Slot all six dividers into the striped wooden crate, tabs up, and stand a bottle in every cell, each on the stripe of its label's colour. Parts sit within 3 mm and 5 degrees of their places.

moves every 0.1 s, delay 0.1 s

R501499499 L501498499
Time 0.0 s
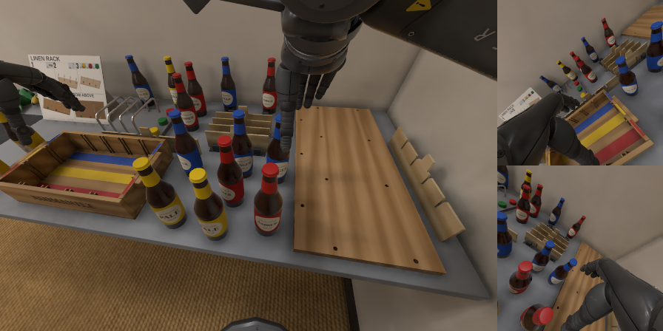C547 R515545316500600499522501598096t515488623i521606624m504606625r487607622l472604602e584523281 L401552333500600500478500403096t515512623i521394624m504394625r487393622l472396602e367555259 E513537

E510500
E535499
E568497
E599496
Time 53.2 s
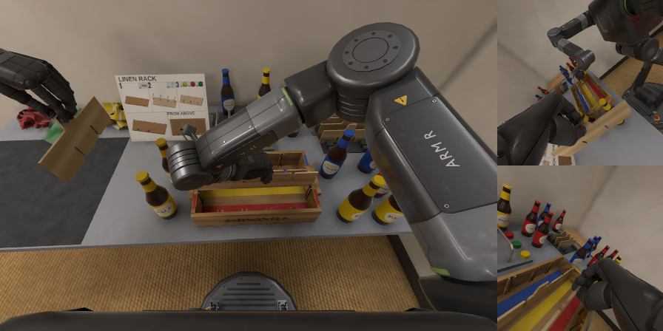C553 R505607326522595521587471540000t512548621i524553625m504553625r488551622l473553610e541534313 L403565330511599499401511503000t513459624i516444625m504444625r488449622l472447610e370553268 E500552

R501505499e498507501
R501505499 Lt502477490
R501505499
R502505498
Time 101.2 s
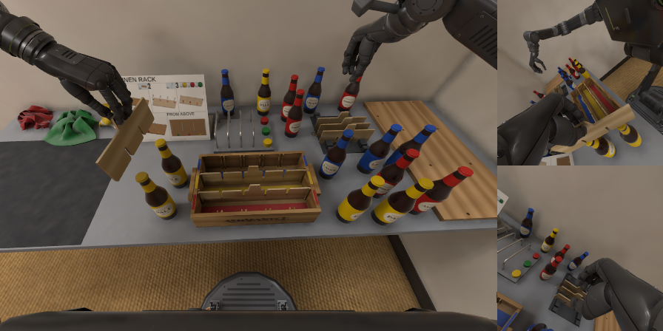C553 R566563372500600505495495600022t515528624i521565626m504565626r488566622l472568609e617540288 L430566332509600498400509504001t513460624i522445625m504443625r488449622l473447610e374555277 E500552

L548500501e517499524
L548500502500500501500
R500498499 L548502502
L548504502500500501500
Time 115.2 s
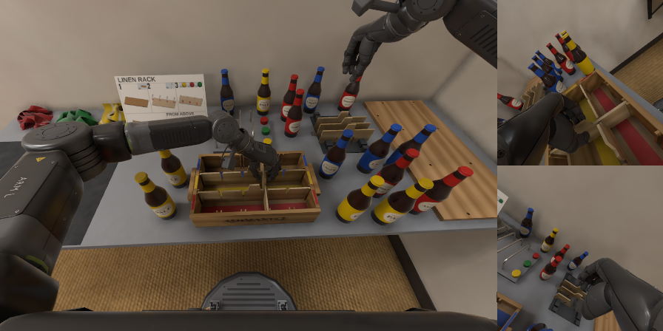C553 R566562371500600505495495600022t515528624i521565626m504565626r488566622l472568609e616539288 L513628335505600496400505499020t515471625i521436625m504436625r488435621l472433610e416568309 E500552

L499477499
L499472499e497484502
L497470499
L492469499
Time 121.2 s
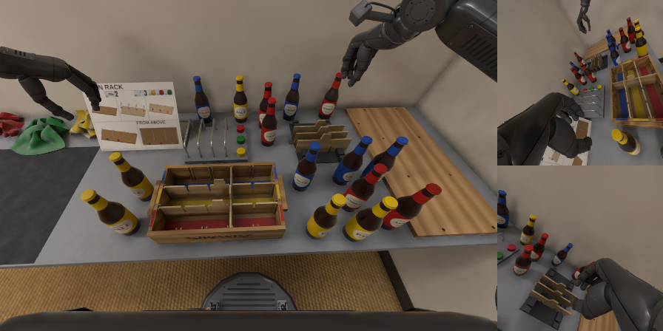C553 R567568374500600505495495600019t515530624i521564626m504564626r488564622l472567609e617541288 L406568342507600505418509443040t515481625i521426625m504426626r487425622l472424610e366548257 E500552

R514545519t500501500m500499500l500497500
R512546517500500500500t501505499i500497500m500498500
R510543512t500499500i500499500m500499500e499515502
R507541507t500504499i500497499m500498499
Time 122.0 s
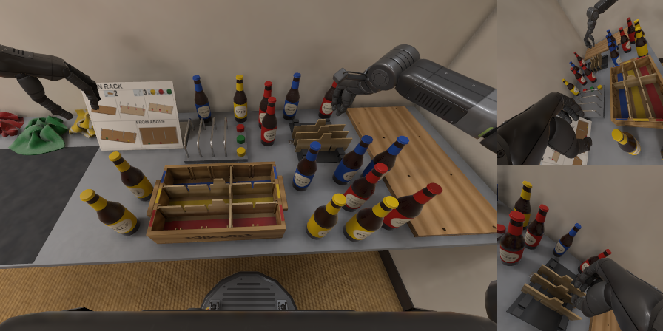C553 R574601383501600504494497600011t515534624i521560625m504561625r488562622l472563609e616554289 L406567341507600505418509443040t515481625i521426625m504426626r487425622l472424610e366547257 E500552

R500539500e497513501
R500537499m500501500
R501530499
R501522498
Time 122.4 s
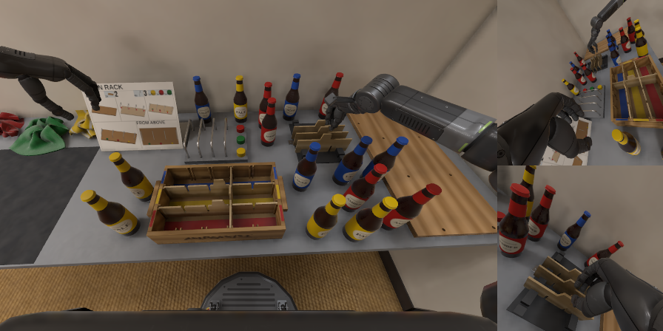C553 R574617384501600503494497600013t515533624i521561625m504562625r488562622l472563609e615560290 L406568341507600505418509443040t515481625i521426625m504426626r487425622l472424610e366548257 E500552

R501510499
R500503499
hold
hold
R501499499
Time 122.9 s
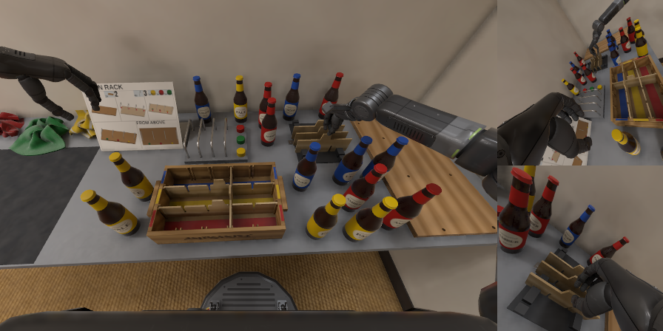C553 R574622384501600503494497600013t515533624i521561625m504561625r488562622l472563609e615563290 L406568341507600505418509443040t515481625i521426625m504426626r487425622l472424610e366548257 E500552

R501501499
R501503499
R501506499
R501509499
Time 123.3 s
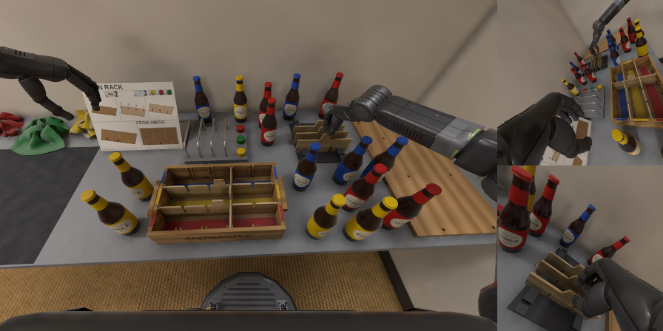C553 R574623384501600503494497600013t515533624i521561625m504561625r488562622l472563609e615563290 L406568341507600505418509443040t515481625i521426625m504426626r487425622l472424610e366548257 E500552

R502512499
R502512499
R502510499
R501507499
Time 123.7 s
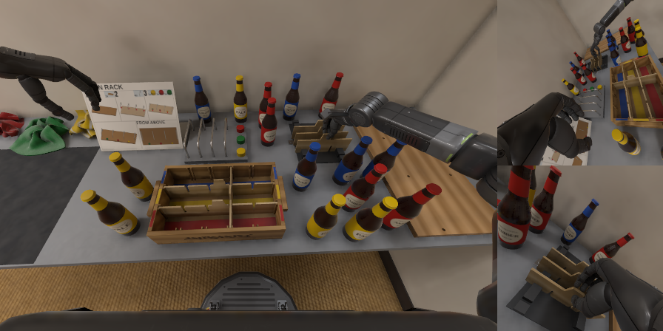C553 R575627384501600503494497600013t515533624i521561625m504561625r488562622l472563609e614565290 L406568341507600505418509443040t515481625i521426625m504426626r487425622l472424610e366548257 E500552

R501505499
hold
hold
hold
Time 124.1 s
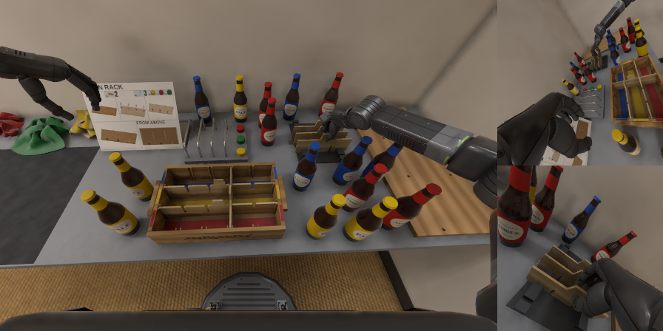C553 R575629384501600503494497600013t515533624i521561625m504561625r488562622l472563609e614566290 L406568341507600505418509443040t515481625i521426625m504426626r487425622l472424610e366548257 E500552

R500498499t500502500i500498500m500498500r500498500l500498500
R500497499i500499500m500499500r500495500l500495500
Rt501507498i500497499m500499499r500495500
R500498499t500503500i500496500m500496500r500496500l501496500
Rr500494500l501495500
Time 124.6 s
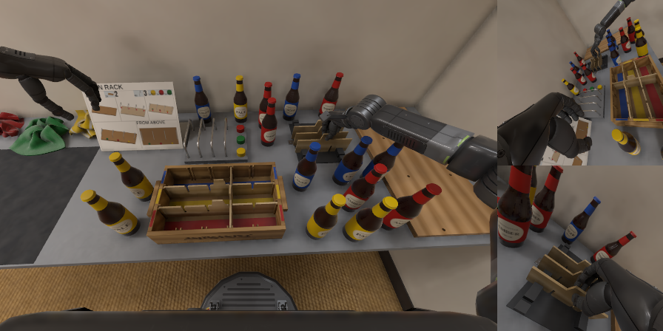C553 R574629384501600503494497600008t516537623i521559625m504560624r488557622l472559609e614566290 L406568341507600505418509443040t515481625i521426625m504426626r487425622l472424610e366548257 E500552

Ri500497501r500494500l500495500
Rt499502501i500496500m500496500l500496500
Rt500503500i500495500m500495500
Rt500500501i500495500
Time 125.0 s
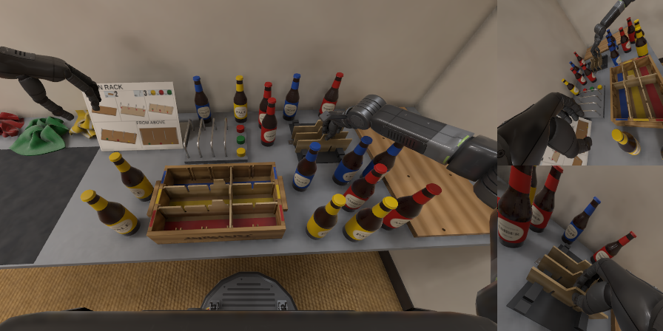C553 R574629384501600503494497600003t515537625i521555626m504555625r488551622l472554609e614566290 L406568341507600505418509443040t515481625i521426625m504426626r487425622l472424610e366548257 E500552

Rt500503499i500498499m500500499r500498500l500498500
Rt501509497i499497498m500500499
Rt501515495i499495498m500499499
Rt501514495i499493497m500497499
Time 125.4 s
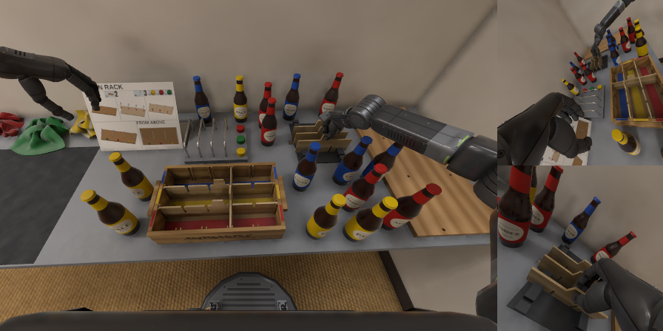C553 R574629384501600503494497600002t515537625i521554626m504555625r488550622l472552609e614566290 L406568341507600505418509443040t515481625i521426625m504426626r487425622l472424610e366548257 E500552

Ri500492497l500499500
Ri500491497m500495498
R500497499
R500493499
R500489499
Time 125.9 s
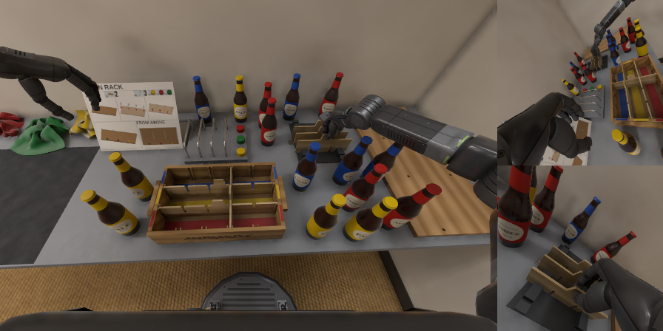C553 R574629384501600503494497600000t515539624i521554626m504555625r488549622l472551609e614566290 L406568341507600505418509443040t515481625i521426625m504426626r487425622l472424610e366548257 E500552

R501485499
R500483499
R500483499
R500477499e502488500
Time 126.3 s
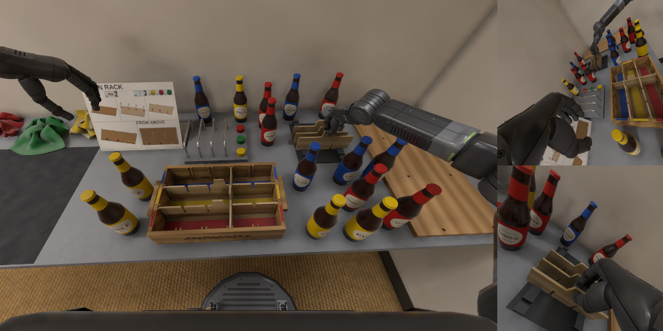C553 R574624384501600503494497600000t515539624i521554626m504555625r488549622l472551609e614564290 L406568341507600505418509443040t515481625i521426625m504426626r487425622l472424610e366548257 E500552

R501467499
R501457499
R501452498
R501449498
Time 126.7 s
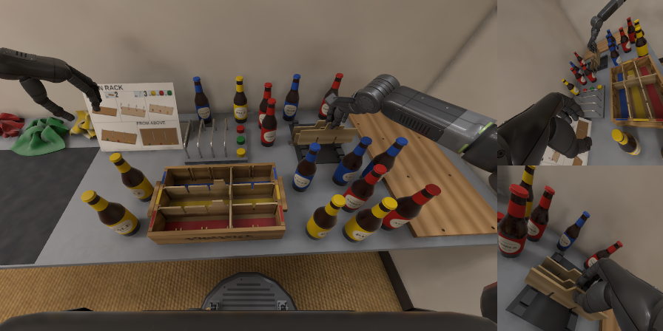C553 R574613384501600503494497600000t515539624i522554626m504555625r488549622l472551609e616560290 L406568341507600505418509443040t515481625i521426625m504426626r487425622l472424610e366548257 E500552

R500449499e501479501
R499450499
R499450499
R495451496500499500500
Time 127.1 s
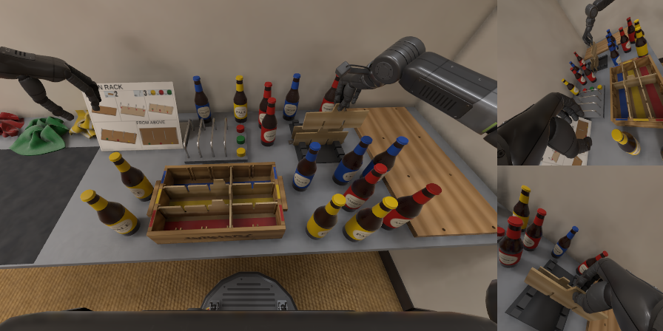C553 R574593384501600504494497600000t515539624i522554626m504555625r488549622l472551609e616551290 L406568341507600505418509443040t515481625i521426625m504426626r487425622l472424610e366547257 E500552

R488457492500496500500
R478467487500492500500
R469479483500488500500e498490501
R462489480500486500500
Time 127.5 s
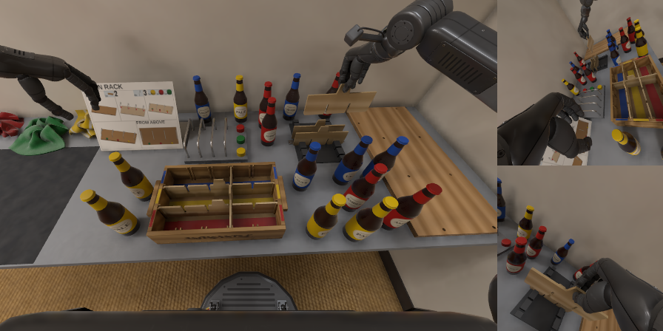C553 R569576381501600504489497599000t515539624i522554626m504555625r488549622l472551609e615546291 L406568341507600505418509443040t515481625i521426625m504426626r487425622l472424610e366547257 E500552

R459494478500485500500
R458496477500484501500
R457496476500484501500
R457496476500484500500
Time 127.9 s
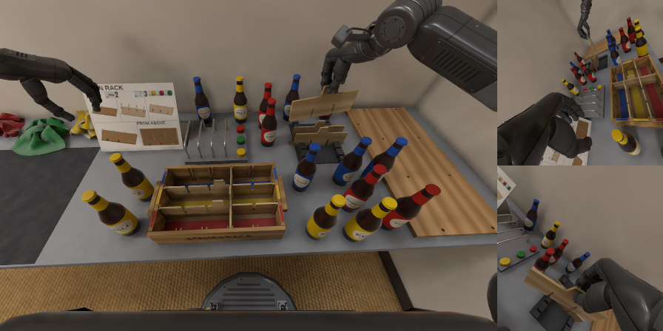C553 R554574373500600504470496595000t515539624i522554626m504555625r488549622l472551609e614545292 L406568342507600505418509443040t515481625i521426625m504426626r487425622l472424610e366548257 E500552

R457496476500484500500e491496508 Le500501500
R457496476500484501500
R457495476500484501500
R457495477500484501500
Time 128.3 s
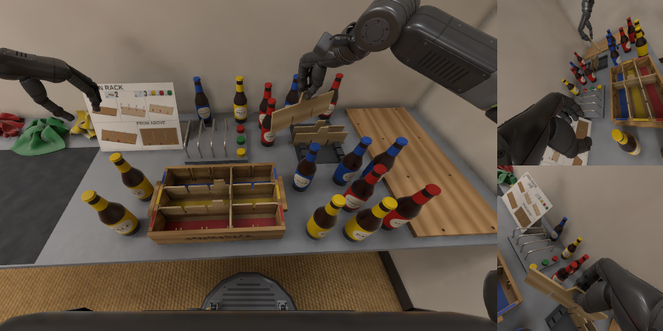C553 R536573364499600504450496586000t515539624i522554626m504555625r488549622l472551609e611544295 L406568342507600505418509443040t515481625i521426625m504426626r487425622l472424610e366548257 E500552

R457495477500485500500
R457495477500485500500
R457495476500484500500e480496514
R457496476500484501500
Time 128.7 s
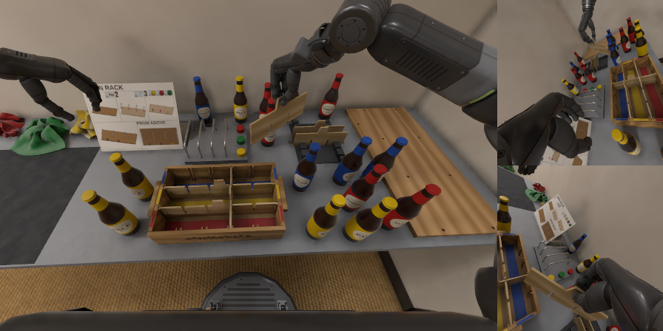C553 R521572357498600504435496576000t515539624i522554626m504555625r488549622l472551609e604544300 L406568342507600505418509443040t515481625i521426625m504426626r487425622l472424610e366548257 E500552

R457497476500484501500
R458496477500484501500
R458498477500484501500t501512496i499491496
R459499477500485500500e472497513
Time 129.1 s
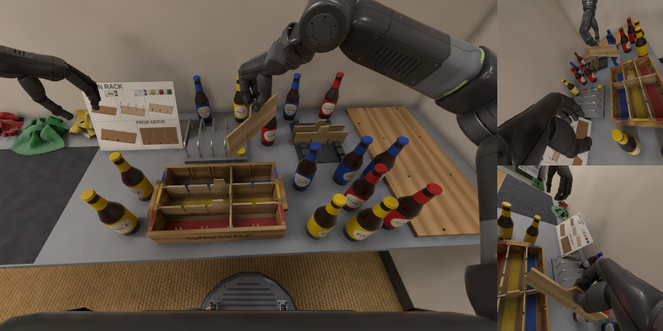C553 R502570347497600503418496557000t515539624i522554626m504555625r488549622l472551609e595543306 L406568341507600505418509443040t515481625i521426625m504426626r487425622l472424610e366548257 E500552

R459501477500485500500
R460502478500484500500
R460505477500484500500
R460506478500484500500
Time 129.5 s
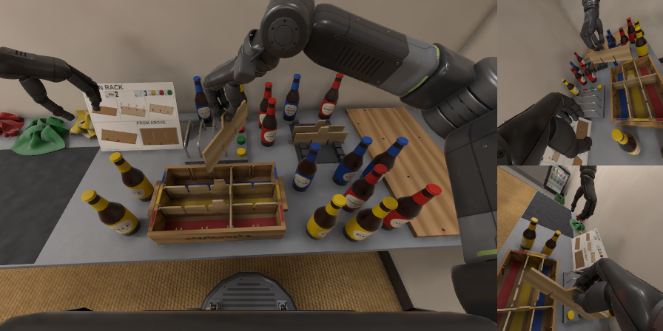C553 R485571338497600502408496538000t515539624i521554625m504555625r488549622l472551609e583543311 L406568341507600505418509443040t515481625i521426625m504426626r487425622l472424610e366548257 E500552

R459507478500485500500
R459507479500485500500e463503507
R460506478500485500500 Le500500500
R463509479500484500500
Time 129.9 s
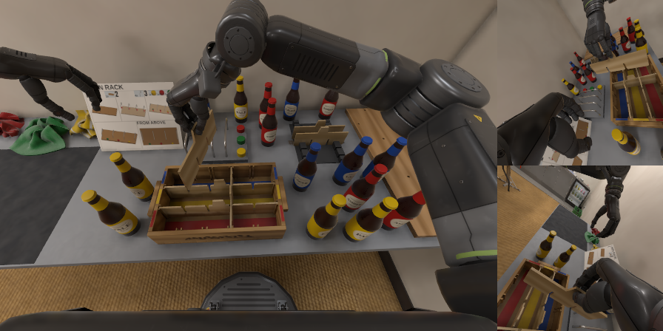C553 R471573331497600501402497521000t515539624i521554625m504555625r488549622l472551609e569545315 L406568341507600505418509443040t515481625i521426625m504426626r487425622l472424610e366547257 E500552

R467514481500484500500
R473517485501487501500
R481521488500492501500e480510500
R489525492500497500500
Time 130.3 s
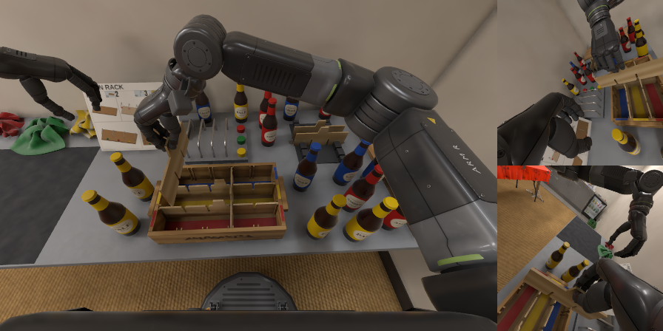C553 R455579323497600501400497497000t515539624i521554625m504555625r488549622l472551609e556549316 L406568342507600505418509443040t515481625i521426625m504426626r487425622l472424610e367548257 E500552

R495526495
R498529497
R500529499
R501529499
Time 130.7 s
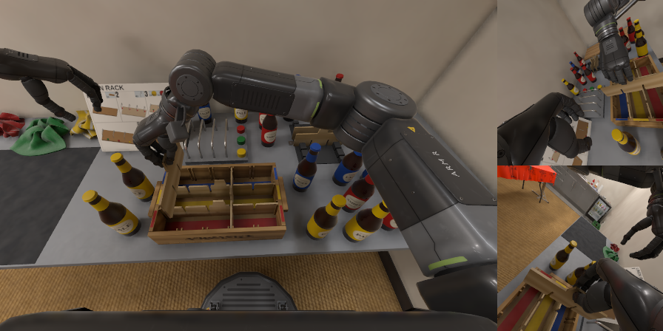C553 R451589321497600501400497494000t515539624i521554625m504555625r488549622l472551609e553554316 L407569342507600505418509443040t515481625i521426625m504426626r487425622l472424610e366548257 E500552

R501529499
R502525499
R502519499
R501511499m501495497
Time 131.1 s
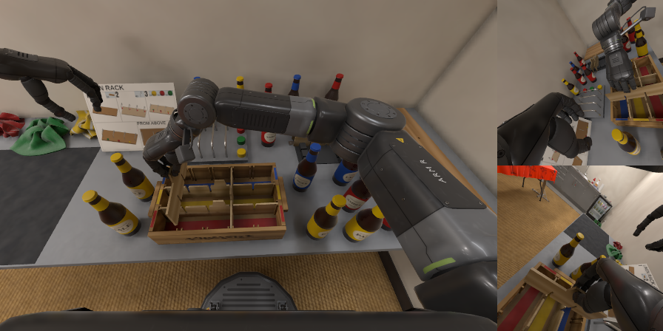C553 R451601321497600500400497494000t515539624i521554625m504555625r488549622l472551609e554561315 L406569342507600505418509443040t515481625i521426625m504426626r487425622l472424610e366548257 E500552

hold
hold
hold
hold
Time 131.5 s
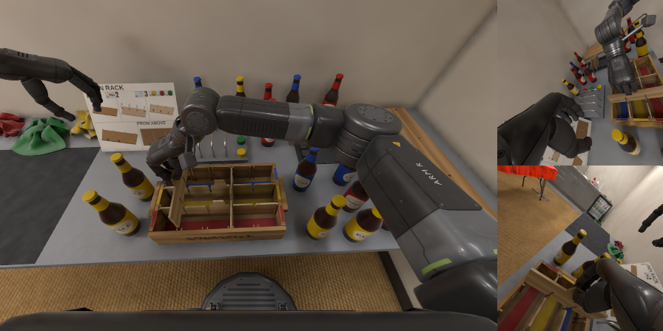C553 R451605321497600501400497495000t515539624i521554625m504555625r488549622l472551609e554563315 L406569342507600505418509443040t515481625i521426625m504426626r487425622l472424610e366548257 E500552

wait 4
R502500499501500501500
R502501499
R502502498502501501500
R501502497502501502500
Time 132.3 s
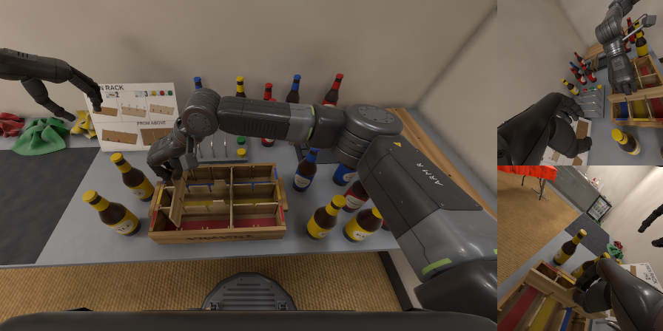C553 R451606321496600501400497495000t515539624i521554625m504555625r488549622l472551609e555563315 L406569342507600505418509443040t515481625i521426625m504426626r487425622l472424610e367548257 E500552

R501503497502501502500e503499501
R502504499502501502500
R502502499502501501500t502512496m500495498
R502500499502501501500
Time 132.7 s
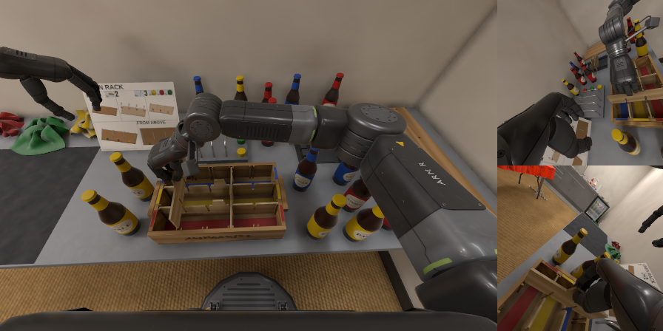C553 R451607321494600504400494496000t515539624i521553625m504555625r488549622l472551609e556563315 L406568341507600505418509443040t515481625i521426625m504426626r487425622l472424610e366548257 E500552

hold
hold
hold
hold
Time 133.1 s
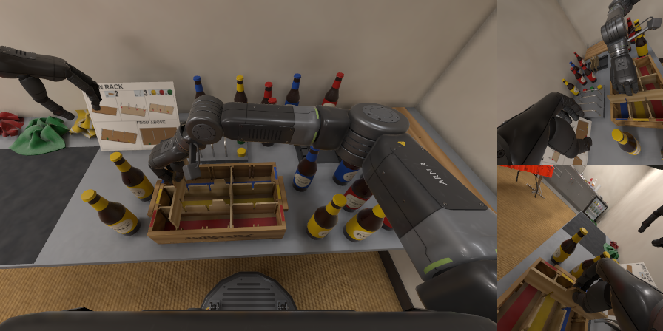C553 R452607321494600506400494497000t515539624i521554625m504554625r488549622l472551609e557563315 L406568341507600505418509443040t515481625i521426625m504426626r487425622l472424610e366548257 E500552

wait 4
R501500499
R501501498
R501503498501500501500
R501503498
R501503499
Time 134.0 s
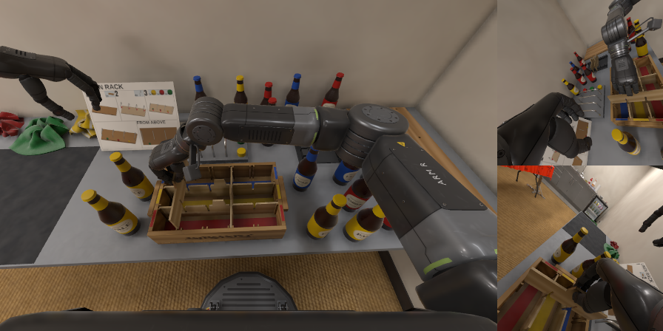C553 R451608320493600506400493497000t515539624i521554625m504554625r488549622l472551609e557563315 L406568341507600505418509443040t515481625i521426625m504426626r487425622l472424610e367548257 E500552

R501503499
R501503499
R501503498
R501502499
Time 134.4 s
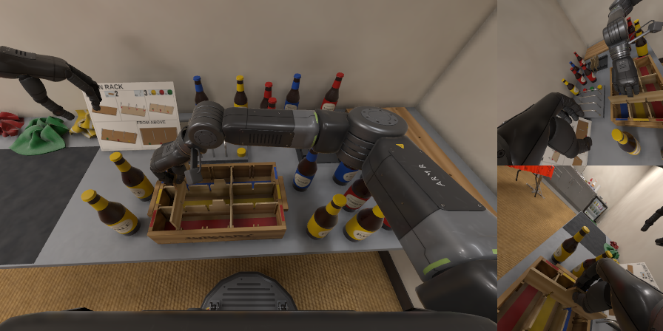C553 R451609320493600507400493497000t515539624i521554625m504554625r488549622l472551609e557565315 L406568341507600505418509443040t515481625i521426625m504426626r487425622l472424610e366548257 E500552

R501502499
R501502499
R501502499
R501502500499500500500
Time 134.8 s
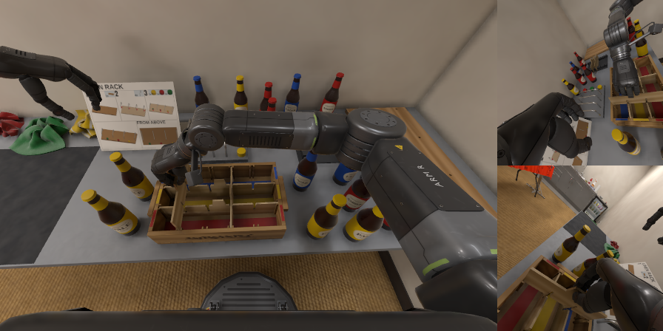C553 R451611320493600507400493497000t515539624i521553625m504554625r488549622l472551609e557565315 L406568341507600505418509443040t515481625i521426625m504426626r487425622l472424610e366548257 E500552

R501503500
R501503500499500500500
R501502500499500500500
R501502500
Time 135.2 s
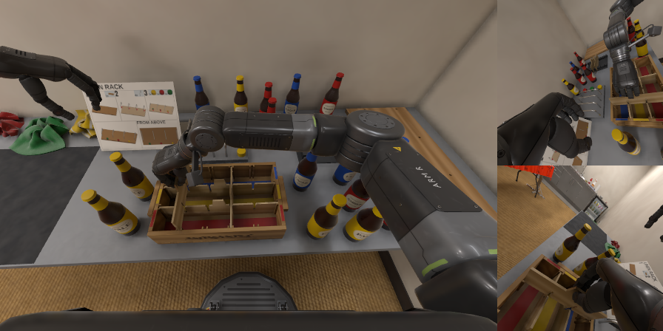C553 R451613321493600505400493497000t515539624i521553625m504554625r488549622l472551609e557566314 L406568341507600505418509443040t515481625i521426625m504426626r487425622l472424610e366548257 E500552

R501503500499500500500
R501504500
R501503500499500500500
R501502500499500500500
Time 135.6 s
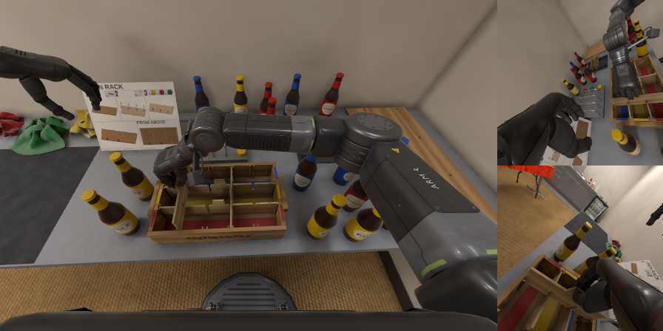C553 R451614321493600504400493497000t515539624i521553625m504554625r488549622l472551609e557568314 L406568341507600505418509443040t515481625i521426625m504426626r487425622l472424610e366548257 E500552

R501501500
R501500499
hold
hold
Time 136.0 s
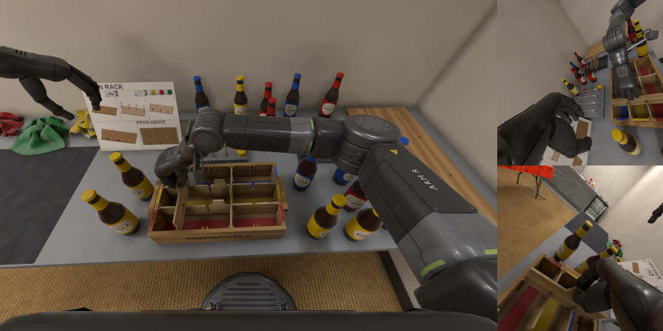C553 R451615321493600503400493497000t515539624i521553625m504554625r488549622l472551609e556568314 L406568341507600505418509443040t515481625i521426625m504426626r487425622l472424610e366548257 E500552

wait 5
R501501500
R501503500
R501505500
R501506499
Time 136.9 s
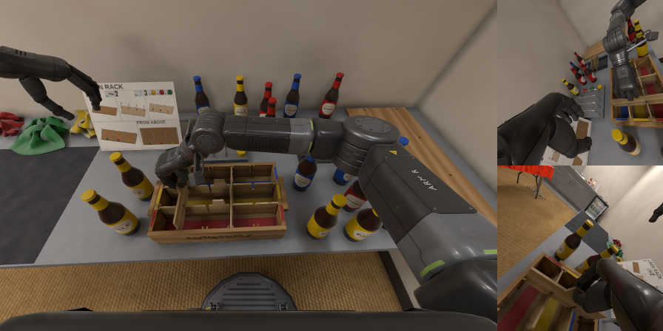C553 R451616321493600503400493497000t515539624i521553625m504554625r488549622l472551609e556569314 L406568341507600505418509443040t515481625i521426625m504426626r487425622l472424610e366548257 E500552

R501508499
R501510499
R501510499
R502510499
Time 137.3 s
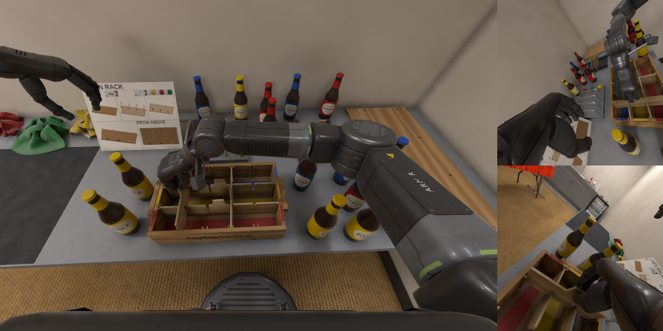C553 R451620322493600503400493497000t515539624i521553625m504554625r488549622l472551609e556571313 L406568341507600505418509443040t515481625i521426625m504426626r487425622l472424610e366548257 E500552

R502510499
R502510499
R501509499
R501508500
